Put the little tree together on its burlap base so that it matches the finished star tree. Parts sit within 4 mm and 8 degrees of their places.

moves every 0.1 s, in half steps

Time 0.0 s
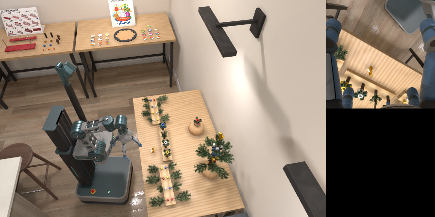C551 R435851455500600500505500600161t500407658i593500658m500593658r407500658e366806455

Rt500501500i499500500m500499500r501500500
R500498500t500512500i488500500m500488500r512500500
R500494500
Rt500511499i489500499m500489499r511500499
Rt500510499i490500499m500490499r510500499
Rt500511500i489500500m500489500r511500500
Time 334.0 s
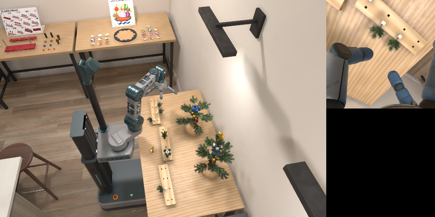C551 R492859578501600500496500600040t500472658i624500638m500531658r376500638e450790520

R456602548502486500500t500507499m500494499e493504537
R463604539502488500500m500495500
R473604532502492500500t500504499i499500501m500496499r501500500
R486592519502496500500t500501500i499500500m500498500r500500499
R495570506t500503499m500496498r501500501
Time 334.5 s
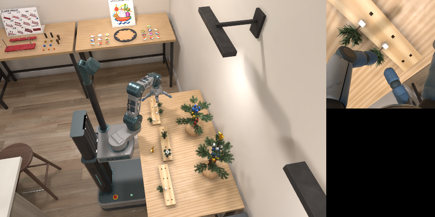C551 R484886588500600500485500599023t500479657i623500639m500522657r377500639e451792530

R496542500t500499500i501500499m500500501r499500500
R500518498t500499501
R502504498500500500500m500501501
hold
hold
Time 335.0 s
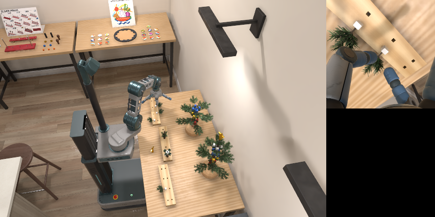C551 R483891588500600500485500599024t500478658i625500638m500521658r376500638e452793532

hold
R492522501
R486546503
R486556503
R490550501
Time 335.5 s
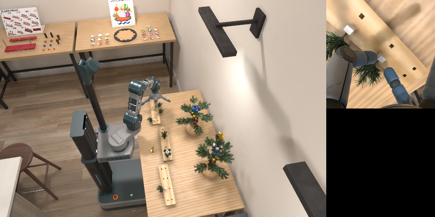C551 R481901588500600500485500599024t500479658i624500638m500521658r376500638e453794536

R492536501
R494522502502500500500
R498510500
R500504500
hold
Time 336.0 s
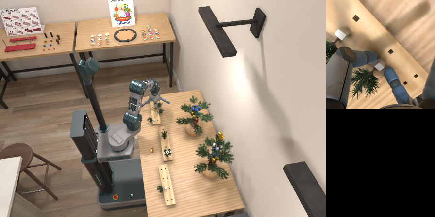C551 R480905589500600501485499599024t500479658i624500638m500521658r376500638e454795538

hold
Rt500506500m500495500
R500498498
Rt500506500m500495500
Rt500502500m500495500
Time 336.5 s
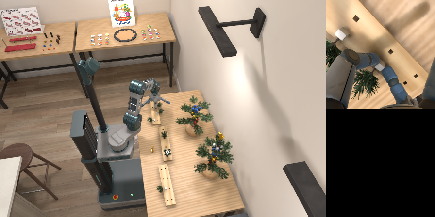C551 R480905588500600501485499599014t500484658i624500638m500516658r376500638e454795538

Rt500500499m500495500
Rt500500499m500495500
Rt500504498m500497498
Rt500510496i496500504m500491494r502500502
R500498500t500514493i493500506m500484490r506500505
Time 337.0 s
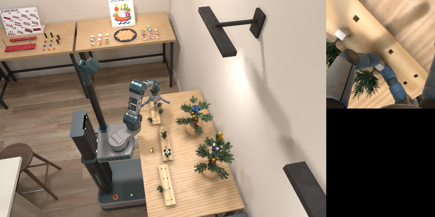C551 R480905588500600501485499599010t500485657i623500639m500514657r377500639e454795538

R498486500t500514493m500481489r507500506
R498470502i493500505m500481489r507500506
R498452500i493500505r507500505
R502438496i493500505r507500505
R507416491i493500505r507500505
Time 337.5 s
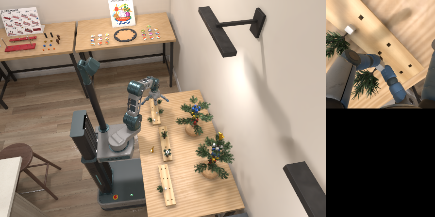C551 R480893588500600501485499599009t500486657i612500647m500513657r388500647e451793533

R511396489500504500500i493500505r507500505
R516384481500506500500i493500505r507500505
R522380472498508502500i493500504
R529382461498510502500i494500503r502500501
R532386453498514500500t500512494r498500499
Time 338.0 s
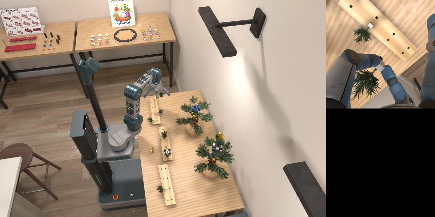C551 R486862581500600501492499600009t500486657i602500654m500513657r395500653e447789521

R538392445498516500500i496500502
R543398440498518500500i495500502m500480488r500500499
R546410428498520502500r499500499e500498480
R543420418498522502500
R541430410500526500500r504500502
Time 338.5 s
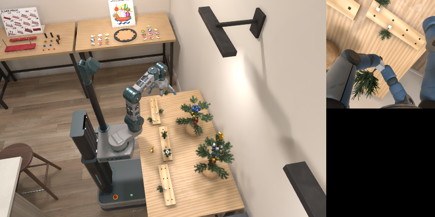C551 R496837563500600501510499600008t500486657i597500656m500513657r393500651e447789513

R544438404498532500500
R540448402498546500500
R532460407498562502500r505500502
R525472418500570502500
R522480430498572500500r505500502
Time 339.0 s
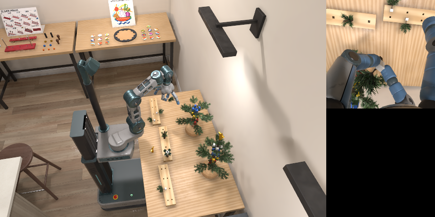C551 R505826539500600502557499582008t500486657i597500656m500513657r400500654e447788505

R519486436498574500500
R513490443498568500500
R509494463498542500500
R503498486498516500500
hold
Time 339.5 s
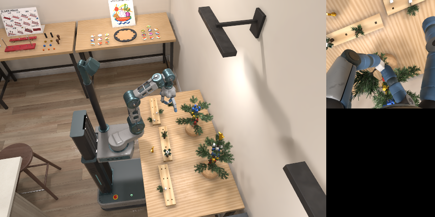C551 R507824529500600500585500553008t500486657i597500656m500513657r402500655e447788504

hold
R504500478500528500500
R508502455500560500500
R509502443500572500500
R509500441500572500500
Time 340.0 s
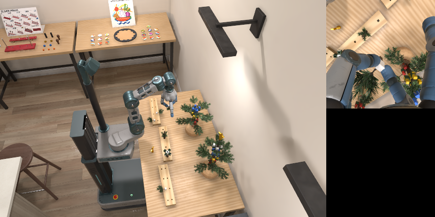C551 R509825520500600500599500515008t500486657i597500656m500513657r402500655e445788503

R507502441500572500500
R503506440498574502500
R503510440498574502500
R503514442498572500500
R499518444498572500500
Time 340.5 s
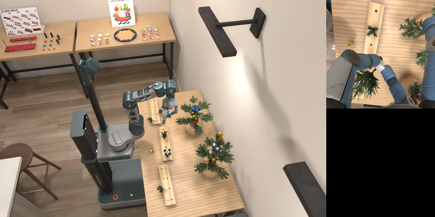C551 R510827504499600500586501449008t500486657i597500656m500513657r402500655e444789502

R495522444498572500500
R493524444498572500500
R491524443498572500500
R489528443498572500500
R489534441498572500500
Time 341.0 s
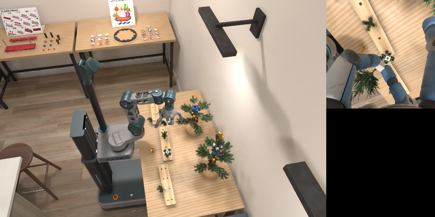C551 R508834489499600500535501406008t500486657i597500656m500513657r402500655e441789502

R491540443498572500500
R489546443498572500500
R487558443498572500500
R485572443500572500500
R485590445498568500500
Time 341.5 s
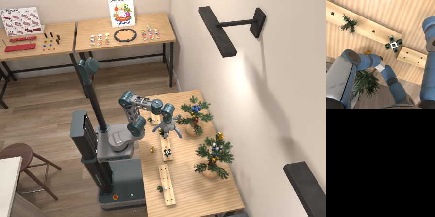C551 R505848475498600501476500403008t500486657i597500656m500513657r402500655e440789504

R484604449498562500500
R487608459498548500500
R492602473498532500500
R495580486498516500500
R494556497498506500500
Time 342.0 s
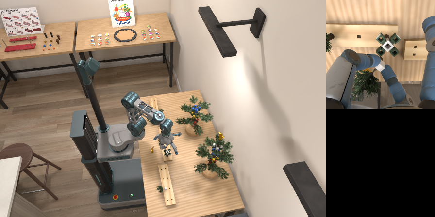C551 R502876466498600501440499420008t500486657i597500656m500513657r402500655e445789502

R496528500
hold
Rt500511495m500479488
hold
R500502500
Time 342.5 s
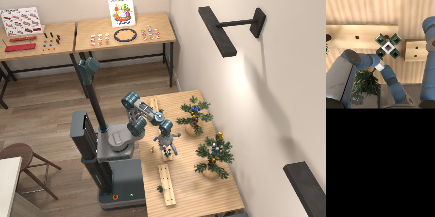C551 R502878466498600500440499420008t500485658i597500656m500512657r402500655e445789502

R498512498498502500500
R496520498498504500500
R498514500498504500500
hold
hold
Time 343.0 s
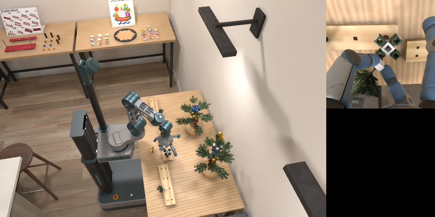C551 R501881466498600499438498421008t500485658i597500656m500512657r402500655e446788502

R500500498
R498502496506498498500
R496504496510496495500
R498504496508498495500t500513493m500481488
R500506498
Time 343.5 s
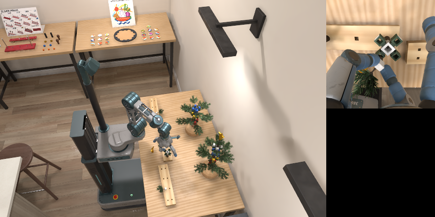C551 R501882465500600504440503420008t500485658i597500656m500512657r402500655e446789501

R500506500
R498506500
R500506500
R502508498
R502508498
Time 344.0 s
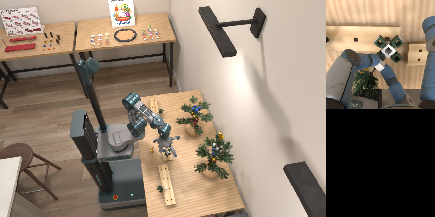C551 R501884465500600504439503420008t500485657i597500656m500512657r402500655e447788500

R500510498
R498510500
R498510500
R498512500
R498512500
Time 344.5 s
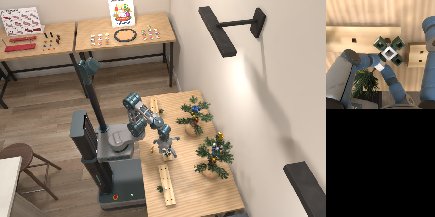C551 R500887465500600504439503420008t500485657i597500656m500512657r402500655e448788500

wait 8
Rt500506497m500490495
Rt500500499m500499500
Rt500498500m500502500
Rt500496500m500504500
Rt500495500i508500496m500507500r492500496
